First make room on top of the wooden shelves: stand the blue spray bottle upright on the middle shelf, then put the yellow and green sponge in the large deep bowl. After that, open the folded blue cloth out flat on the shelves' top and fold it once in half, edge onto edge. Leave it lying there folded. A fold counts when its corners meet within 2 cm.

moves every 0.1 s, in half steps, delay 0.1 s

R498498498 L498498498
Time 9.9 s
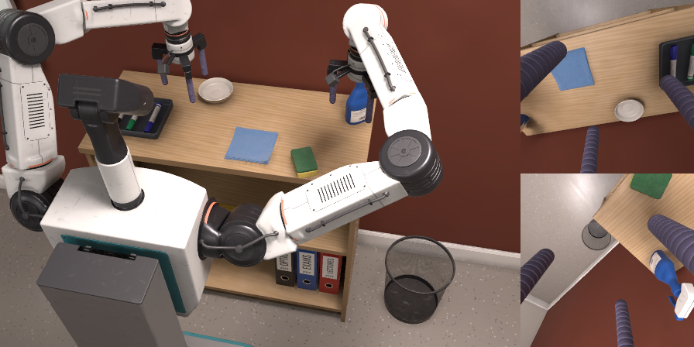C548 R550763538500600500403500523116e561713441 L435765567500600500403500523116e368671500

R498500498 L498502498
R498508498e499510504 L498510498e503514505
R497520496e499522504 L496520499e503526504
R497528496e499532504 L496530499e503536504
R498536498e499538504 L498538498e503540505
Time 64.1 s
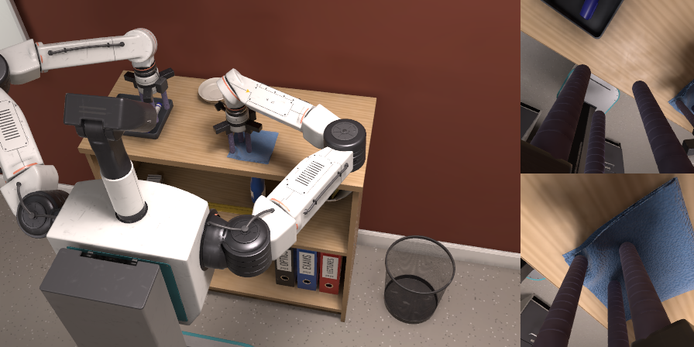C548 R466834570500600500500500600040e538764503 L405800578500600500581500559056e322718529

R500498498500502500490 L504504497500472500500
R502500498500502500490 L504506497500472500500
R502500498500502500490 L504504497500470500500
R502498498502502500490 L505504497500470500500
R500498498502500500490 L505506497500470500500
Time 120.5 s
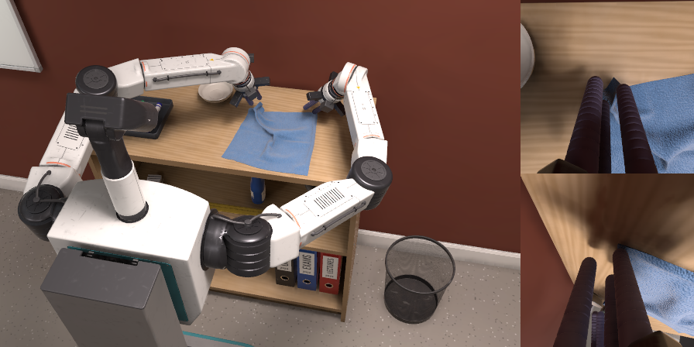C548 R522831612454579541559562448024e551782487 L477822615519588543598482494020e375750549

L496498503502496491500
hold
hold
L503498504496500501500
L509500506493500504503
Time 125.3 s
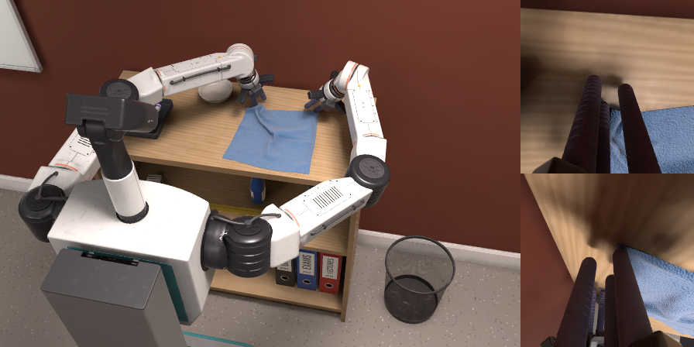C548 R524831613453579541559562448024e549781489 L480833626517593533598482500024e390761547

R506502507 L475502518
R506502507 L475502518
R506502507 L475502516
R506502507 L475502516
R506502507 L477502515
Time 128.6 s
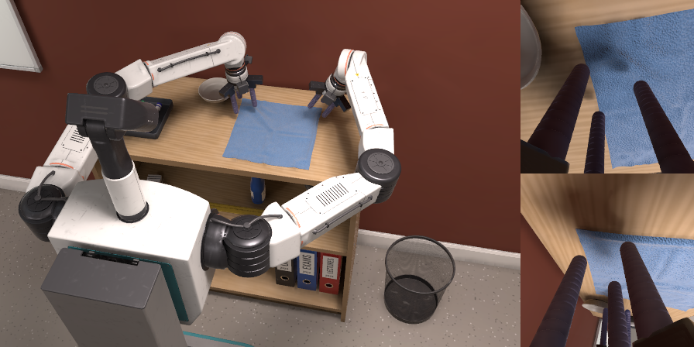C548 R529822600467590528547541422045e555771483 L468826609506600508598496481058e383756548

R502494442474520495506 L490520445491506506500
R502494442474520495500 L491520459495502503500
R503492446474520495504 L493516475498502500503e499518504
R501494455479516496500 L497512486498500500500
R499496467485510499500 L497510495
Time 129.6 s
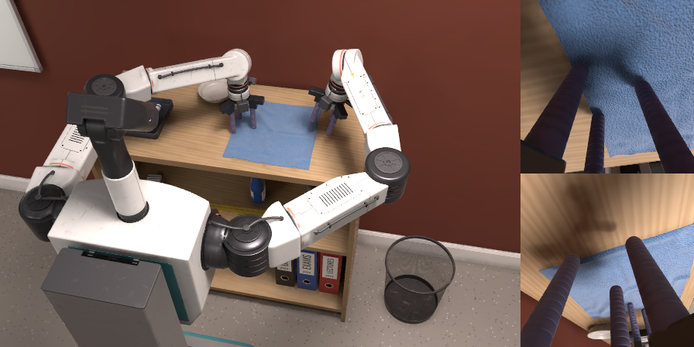C548 R531821580476597506526513404061e559765478 L467835596500600500597500475061e380759549

hold
R498498498
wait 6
R498498500
hold
hold
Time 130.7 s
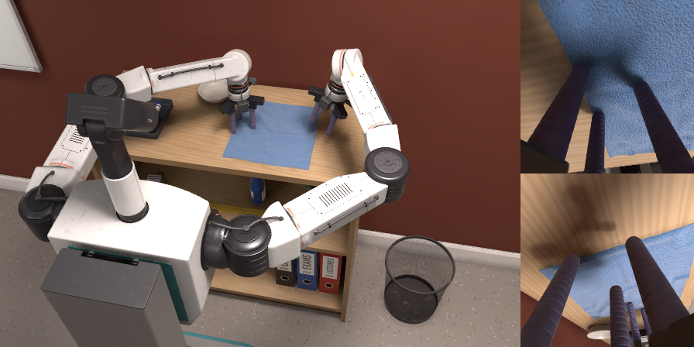C548 R531821580476597506526513404061e558764478 L467835596500600500597500475058e381759549

hold
L500502498500500498497
L504502497500500498490
L505502497
L507502494500500500490
L507502494500500500490
L509502494500500500490
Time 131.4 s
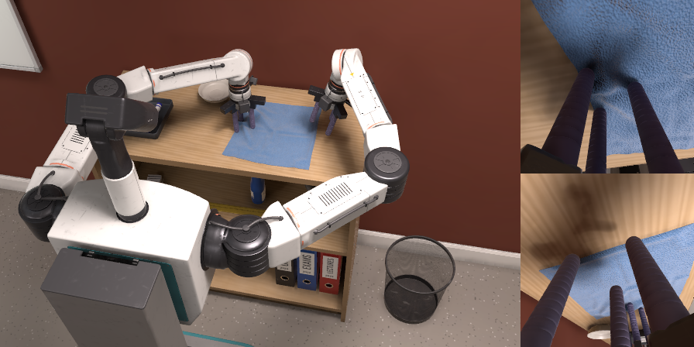C548 R531821580476597506526513404061e558764478 L468835596500600500597500475045e382759549

L507502494500500498490
L507502494500500498490
L507502494500500500490
L507502494500500500490
L507502494500500498492
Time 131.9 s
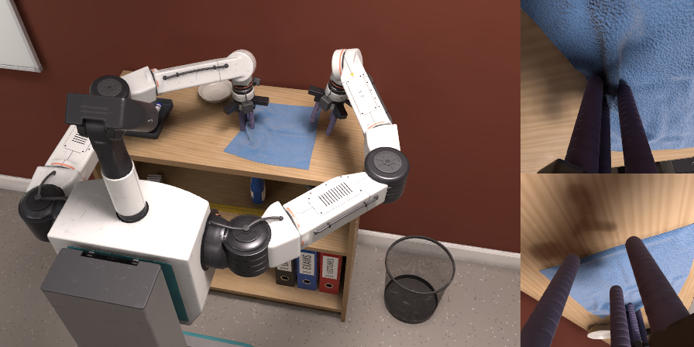C548 R531821580476597506526513404061e558764478 L471835595500600500597500475019e384759548

L507502494500500498492
L505502495
L504502497
hold
L499500496500500500495
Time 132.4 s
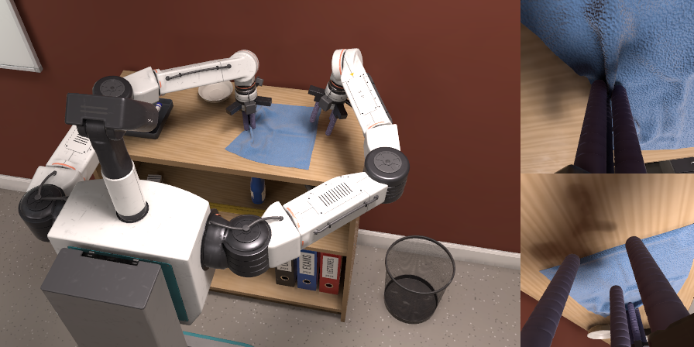C548 R531821580476597506526513404061e558764478 L473835594500600500597500475009e386759548

L497498496500500500495
R494500499500500498500 L498498498500500498500
R486502501498500492500 L498496498498500492500
R478506503498500488500 L497496496497500484500
R472508504495500487500 L496496499493500475500e451524512
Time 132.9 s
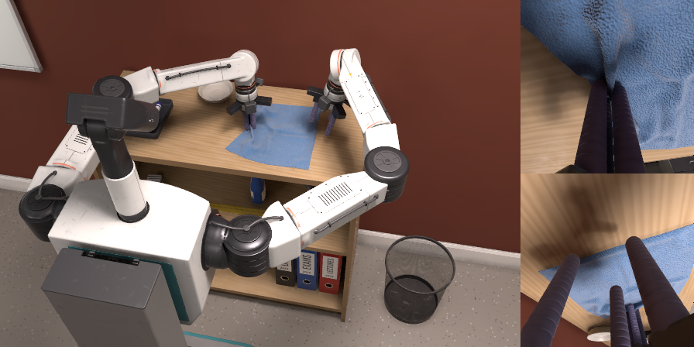C548 R530822580479598506526511404061e558764479 L473835594502600499597497475009e385759548

R470510504495500487500 L498496498491500467500
R472510504497500486500 L498496498490500463500
R474508503497500486500 L500492498490500463500
R474508503497500486500 L499494496490500463500e440546505
R472510504497500486500 L498492498491500465500
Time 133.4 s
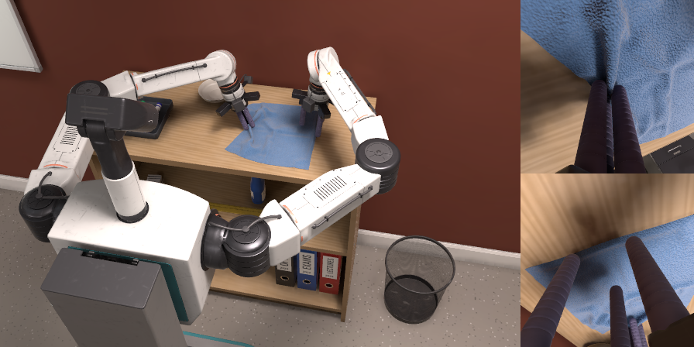C548 R523825582491600502527505404061e554763485 L473834594531595492592468476009e367765551

R478508503496500489500 L496492499491500465500
R484504501496500493500 L498492498491500465500
R492500500499500496500 L498492498492500471500e468550493
Re494510509 L498492498493500479500
hold
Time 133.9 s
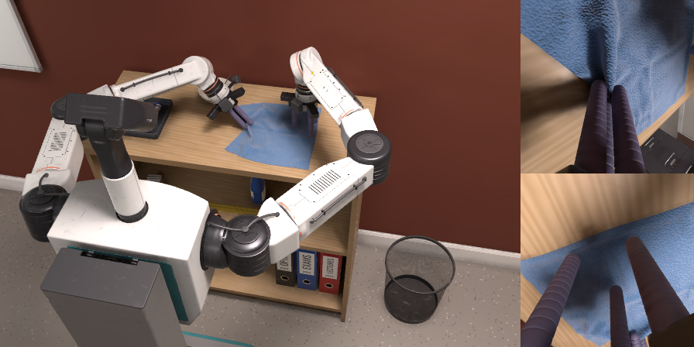C548 R519827583500600500527499404061e550762489 L473832594559579485577439480009e352777550

R500500498 L499498496499500496500
hold
hold
R498500498
R498502498
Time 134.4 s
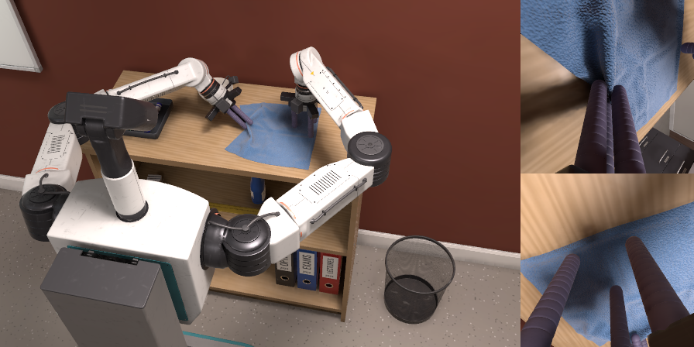C548 R519827583500600500527500404061e550763490 L473832594563576484574435481008e351780550

R498506498
R498510498
R498512498
R498514498
R497516496
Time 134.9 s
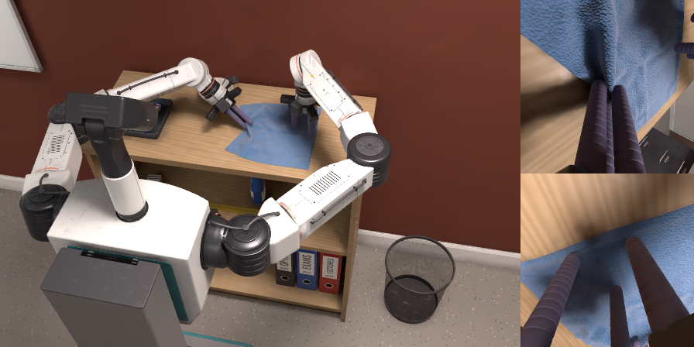C548 R518830583500600500527500404061e550764490 L473832594563576484574435481008e351780550

R497516496
R500512498502500500500
R500510498
R498506498
R498504498
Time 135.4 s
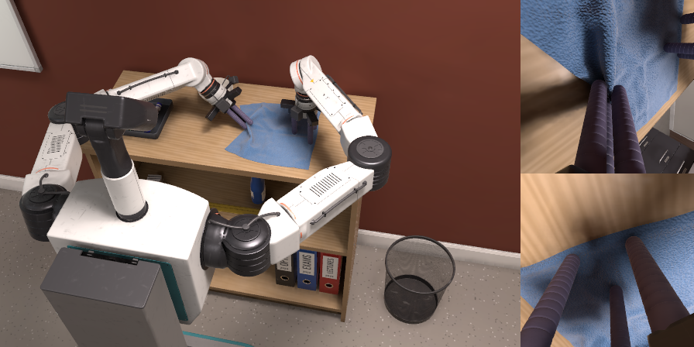C548 R518835583500600500527500404061e551766489 L473832594563576484574435481008e351780550

hold
hold
R498502498500500500497
R496502499500500500490
R494502499
R492502500500500500490
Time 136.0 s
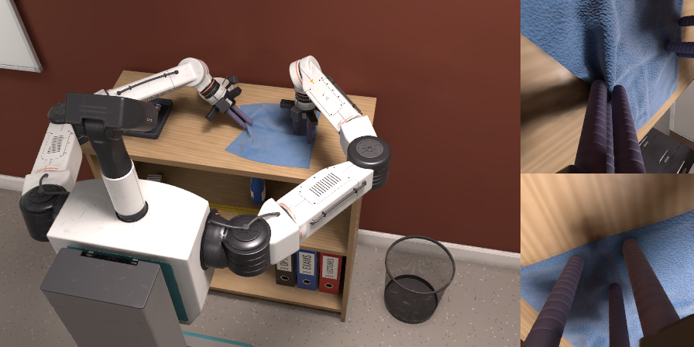C548 R518835583500600500527500404051e550766490 L473832594563576484574435481008e351780550

R490502500
R490504500500500500490
R490504500500500500490
R489504498500500500492
R489504498
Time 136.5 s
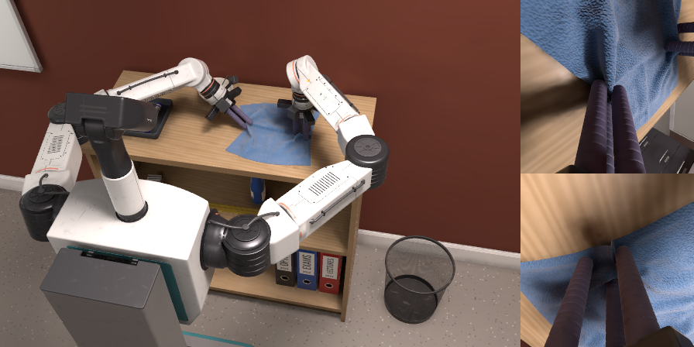C548 R516835584500600500527500404032e549766491 L473832594563576484574435481008e351780550

R490504500498500500490
R488506501498500500490
R488506501500500500490
R489506498500500500492
R491506498
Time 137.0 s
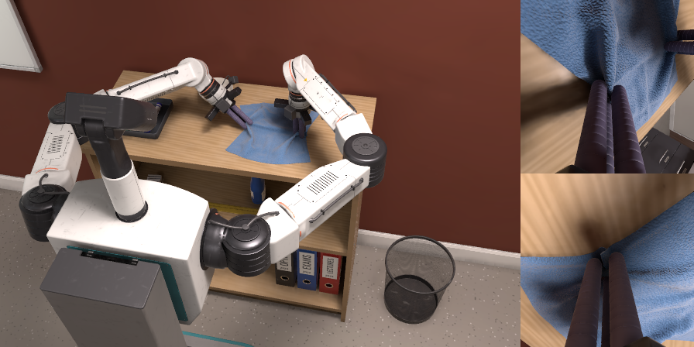C548 R513835584500600500527500404009e548766492 L473832594563576484574435481008e351780550

R493506497500500500497
R494506499
hold
R497504496498500500495
hold
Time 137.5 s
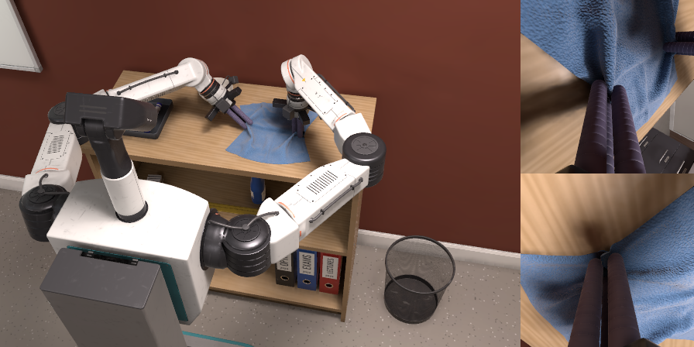C548 R512835585500600500527500404009e548766493 L473832594563576484574435481008e351780550

hold
R499502496
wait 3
R498496498501500504500 L500496498
R498492498501500506500 L500492498500500502500
R500482498502500510500 L500488498
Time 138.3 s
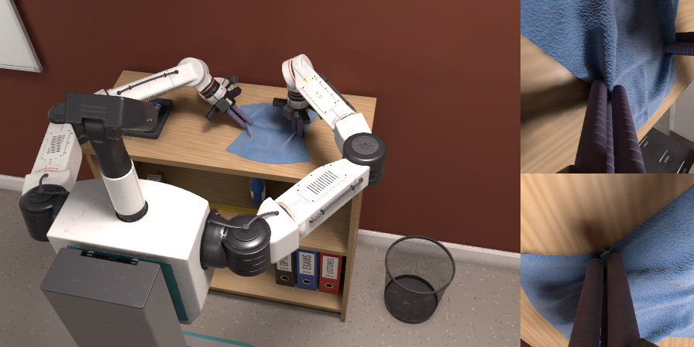C548 R512834585499600500527501404009e548766492 L473831594563576484574435481008e351780550

R499472496505500513500 L499482496503500504500
R497462496506500519500 L499472494503500505500
R497456495507500523500 L499464494501498506500
R497450495507500525500 L498458492501500506500
R496446493505500525500 L498450490502500508500e513474503
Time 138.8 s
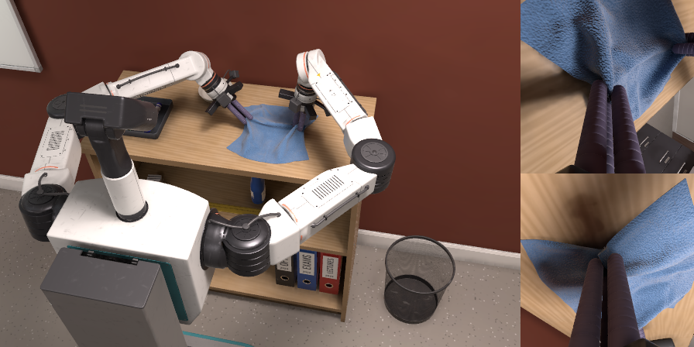C548 R512825584482598505526510404009e552767487 L473825594559579485577439481008e351774550

R493444487505498525500 L495444487502500508500
R492444481507500525500 L494446481501500506500
R491448469507500521500 L491448469501500506500
R489454457504500518500 L489452457
R485460446503500514500 L485458446501502504500
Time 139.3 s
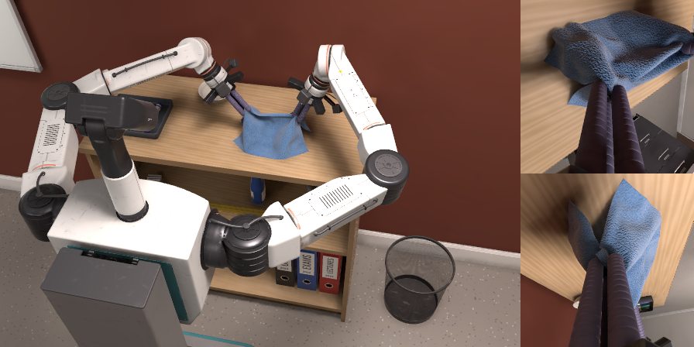C548 R511811579461591510523521405009e558767478 L472811588554583487581444480008e350765551

R481464439502500512500 L481464439e477482497
R482466434500498510500 L480468435501500504500e474484495
R482470432500498508500 L482472432
R481480430499500506500 L481480430
R481488428501500504500 L481488428
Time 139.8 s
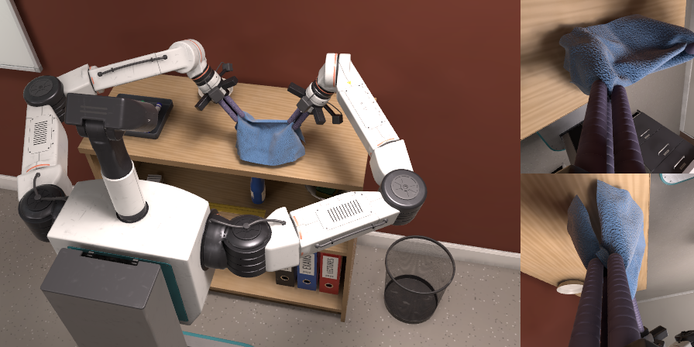C548 R507802561452587512521525405009e565767463 L468802570552585488582447479008e342757549

R478496427 L480494426e474494493
R478500425 L478500427e474500493
R480502425 L480504426e480498494
R480504425 L480506425e482494494
R480506426 L480506425e482496494
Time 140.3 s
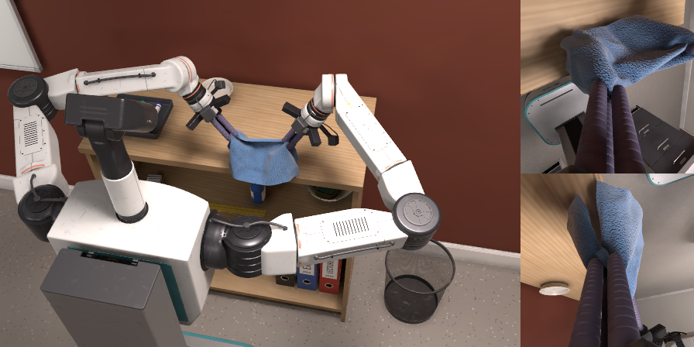C548 R502802541452587513521526406009e570767445 L464802550552585488582447479008e333754547

R481508428 L479508429e487502495
R483514438 L481514439
R486522452 L486522452
R489532468 L491534469
R494542483 L494544483498500502500
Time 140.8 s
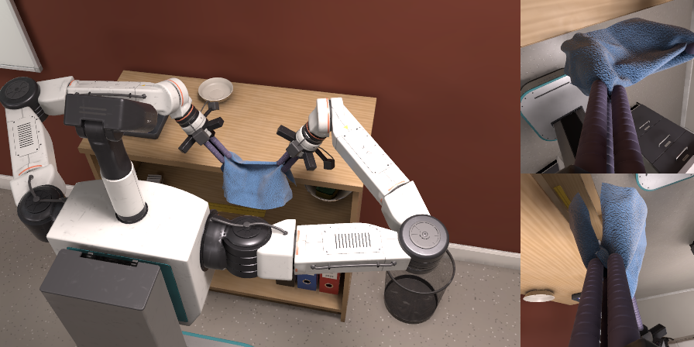C548 R498807524451586513521526406009e571765429 L460806534552585488582447479008e328754545

R496544493 L496544491e501530504
R497540496 L497538496e498528502
R498528498500500500500 L496528499
R498516498 L498516498
L498506498
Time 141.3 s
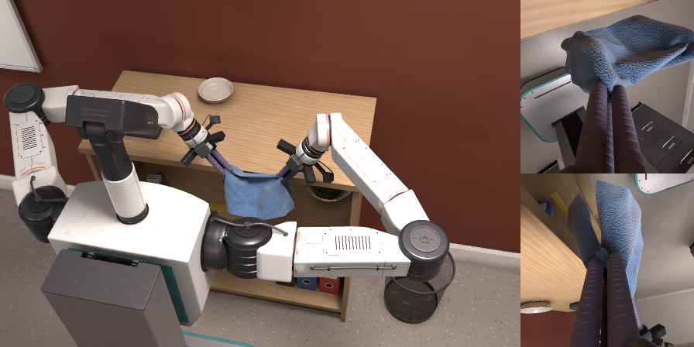C548 R498817523451586512521525406008e571767426 L459817532551585487582447480008e328760545

L498502498
hold
hold
hold
hold
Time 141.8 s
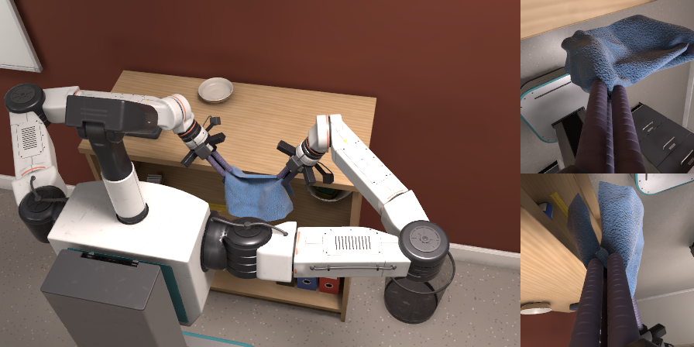C548 R498818523451586512521525406008e571767426 L459818532551585487582447480008e329760545

hold
hold
R499502506 L499502506
R501506514 L501506514
R503514526 L503512526
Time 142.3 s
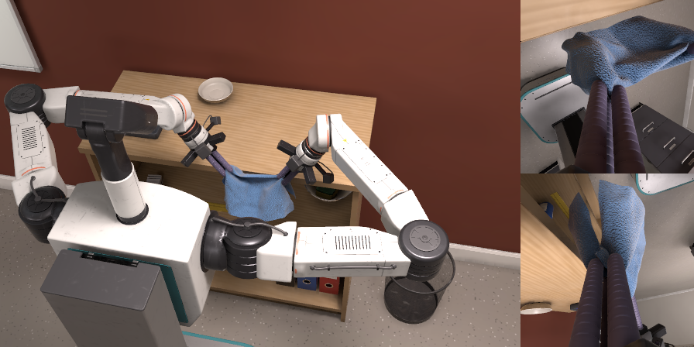C548 R498818524451586512521525406008e571768427 L459818533551585487582447479008e329760546

R507518535 L505518536502500498500
R510522545 L508522545e509528504
R511524553e498518547 L509524551
R511524553500502498500 L509524553
R513522552 L510522555
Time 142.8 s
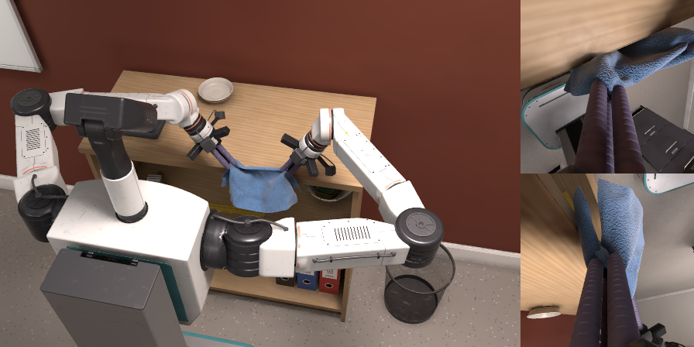C548 R501825536451586511521525405008e571770437 L462825545552585487582447479008e331765546

R514514554 L512514555
R514512554 L511512553
R511510553 L511510553e522516506
R511506553 L512508555e528518506
R512504555 L512504555e528512506
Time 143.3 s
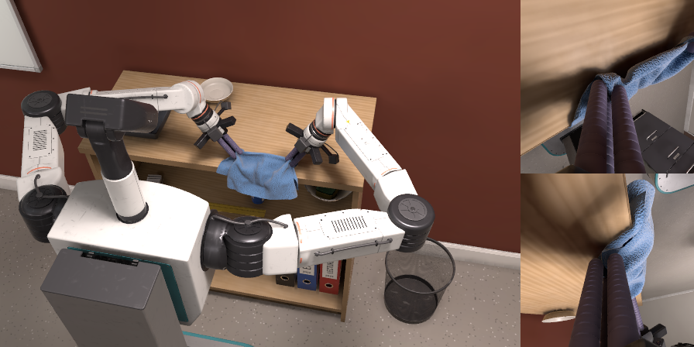C548 R505829552451587511521524405008e569775450 L465829561552585487582447479008e336769548

R511504553 L509502553e530512506
R510504549 L510504549
R510500549 L510502547
R510502547 L510502545
R510500547e482512543 L510500547
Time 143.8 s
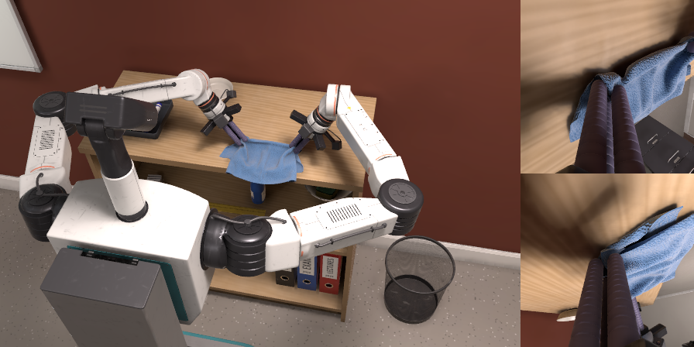C548 R508831567451587511521524405008e565776463 L469831576552585487582447479008e343771549

R510500545 L510500547
R509502543 L510502545500500500500
R508500539 L508500539
R505500534 L507500533
R503498524 L503498524
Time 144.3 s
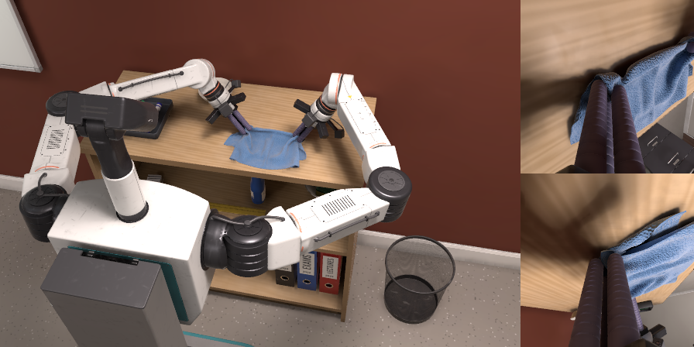C548 R511832579451587512521524405008e560777473 L472831588552585487582447479008e351772551

R501498514 L501498512
R499498506502500500500 L499498504
hold
hold
hold
R496498493 L497498495
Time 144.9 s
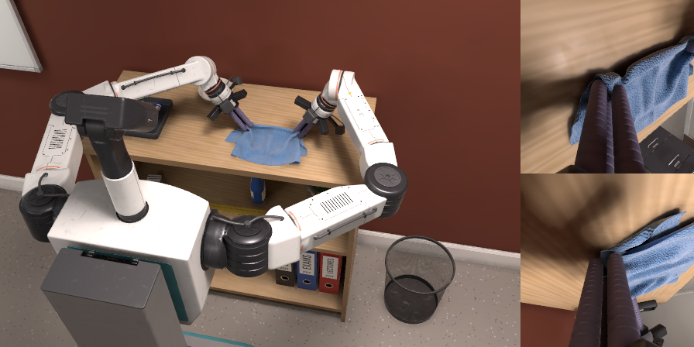C548 R512832582451587512521525405008e558777477 L472832591552585487582447479008e353772551

R495498487 L496498489e498510498
R493496479 L493496479
R490496471 L492496471
R491496465 L489496466
R490496461 L488498462
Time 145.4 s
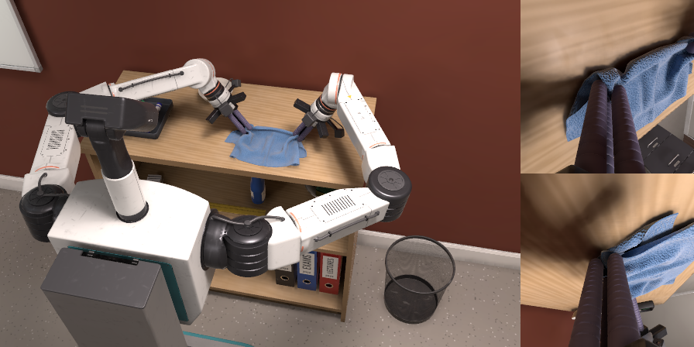C548 R511832578452587512521525405008e560777473 L472831587552585487582447479008e350772551

R490496461 L487498460
R487496460 L487498460e483504497
R487496460 L487498460e487506499
R488498462 L488498462e485504497
R490498463 L491498465
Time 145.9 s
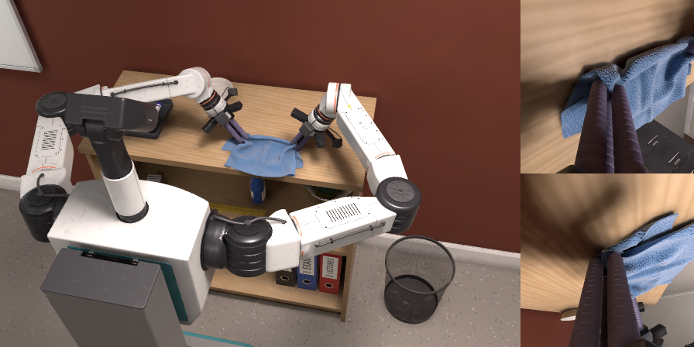C548 R508831567452587513520525405008e564777464 L469831577552585487582447479008e344772550

R491496469 L491498469
R493498477 L491500477
R493498487 L495496487
R496498493 L496496493
L497498496
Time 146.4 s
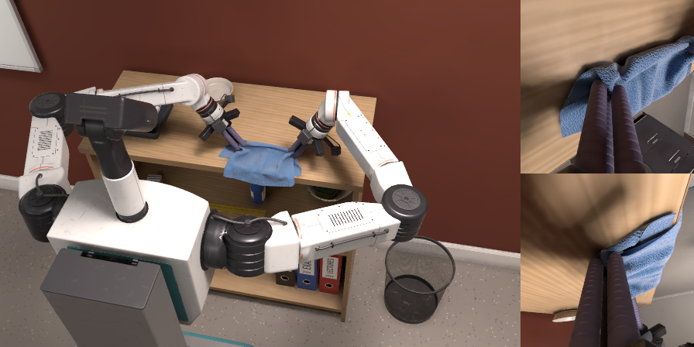C548 R507831560451587512521525405008e566776458 L467831570552585487582447479008e340771549

hold
hold
hold
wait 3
R498498498500500500504
hold
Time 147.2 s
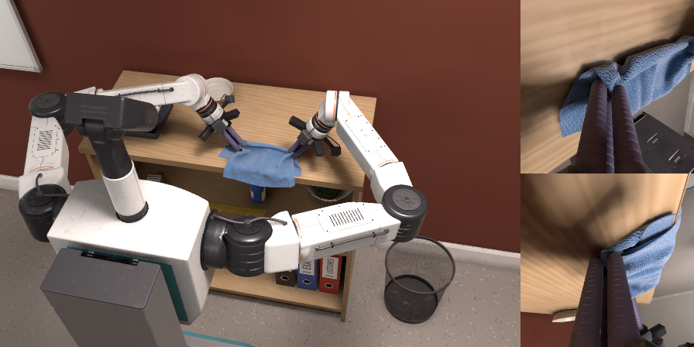C548 R507831560451587512521525405008e566776458 L467831570552585487582447479008e340771549

R498498498500500500510
R498500498
hold
R498502498
R498502498500500498503
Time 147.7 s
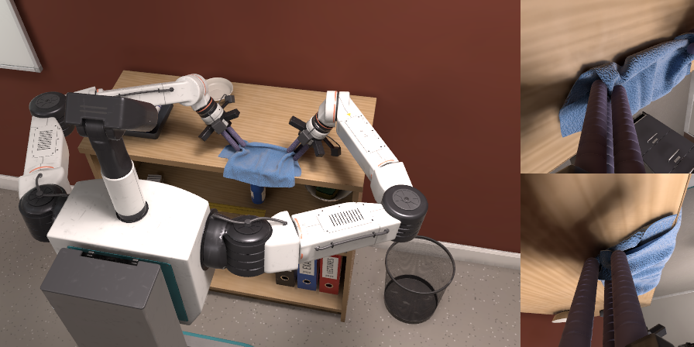C548 R507832560451586512521525405018e566776458 L467831570552585487582447479008e340771549

hold
R498494498
R502490498
R507484496502500500503
R511476496
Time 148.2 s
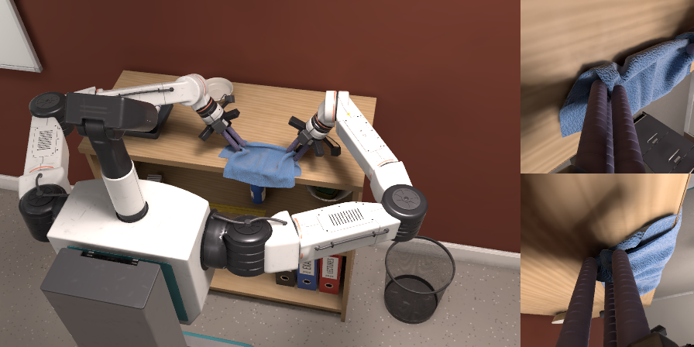C548 R507832560452587512521525405021e566775458 L467831570552585487582447479008e340771549

R512470498504496499500
R512470499508492498500e501502496
R513476503513490495500e502504491
R511482506519486494500e502500491
R510484510523482493500e502498491
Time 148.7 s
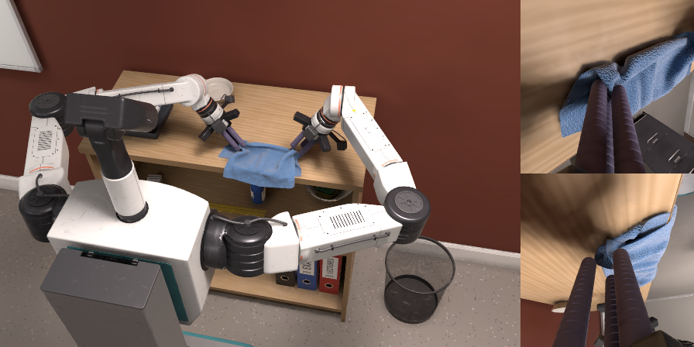C548 R511825560453587515526531408024e567774455 L467831570552585487582447479008e340771549

R506488511525482493500e502498491
R506488511527482492500
R507488513527480492500
R507488513527480492500
R506490511527482492500
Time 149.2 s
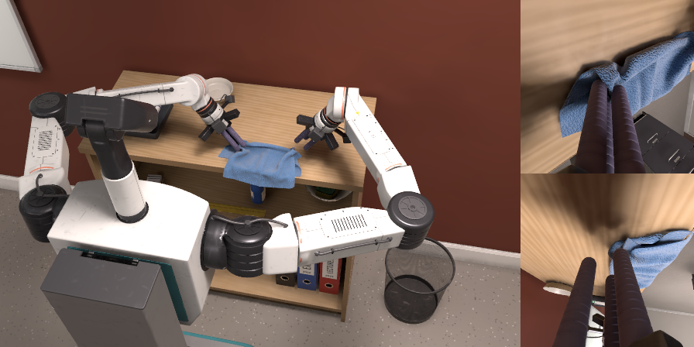C548 R514822564454584528544549425024e569773451 L467831570552585487582447479008e340771549

R506490511525482493500
R504490509521484493500
R504490507517488494500
R501492504514492497500
R500494502508496498500
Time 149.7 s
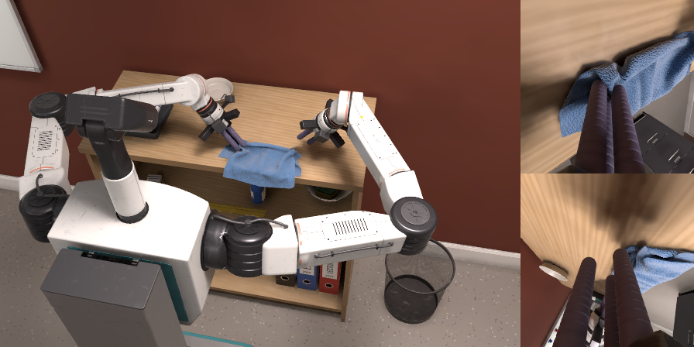C548 R516820567454580538558560445024e569773447 L467831570552585487582447479008e340771549

hold
R498498498
hold
hold
R488500492
R479502486
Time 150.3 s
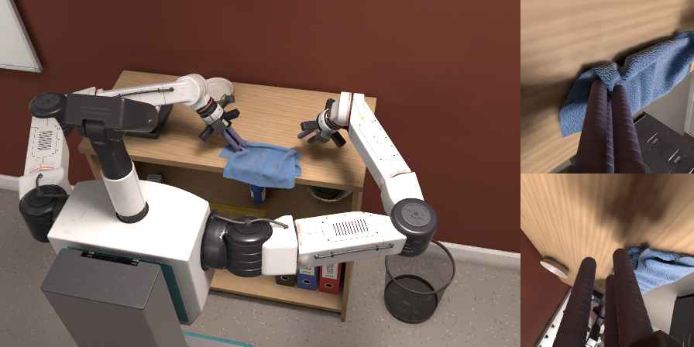C548 R516819567454579540559561448024e569773446 L467831570552585487582447479008e340771549

R472506481502498500500
R467510480
R469514480
R474516485
R484520491
